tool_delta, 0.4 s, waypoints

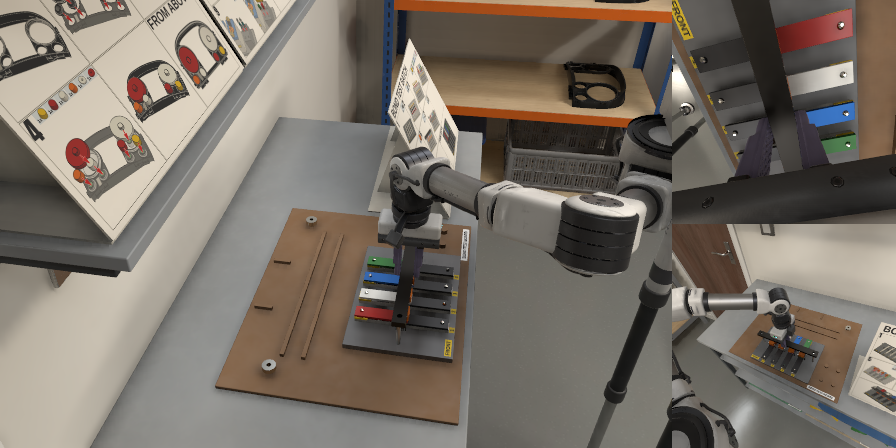R 119 821 943, 0 100 0, -98 0 19, 25. Base. Camera 915, -1 60 80, 100 2 0

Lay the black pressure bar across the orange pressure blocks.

R500500509500500501490 B500500500
